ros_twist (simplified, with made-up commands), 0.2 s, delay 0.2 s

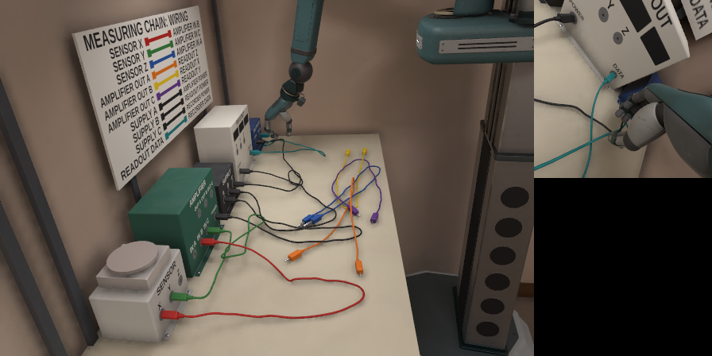R 577 -108 81, -11 -24 -96, 98 15 -15, 28, tips 15 26 124, 24 69 125, 7 68 125. Base. Camera 177 1160 567, 31 -84 -44, -95 -30 -9

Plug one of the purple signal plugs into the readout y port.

twist: {linear: {x: -0.013, y: 0.001, z: -0.008}, angular: {x: 0.56, y: -0.31, z: -0.96}}
gripper: {position: 0.028}
thumb: {thumb_x: 0.000, thumb_y: 0.000, thumb_z: 0.000}
index: {index_x: 0.000, index_y: 0.000, index_z: 0.000}
middle: {middle_x: 0.000, middle_y: 0.000, middle_z: 0.000}
cmd_vel: {linear: {x: 0.000, y: 0.000}, angular: {z: 0.00}}
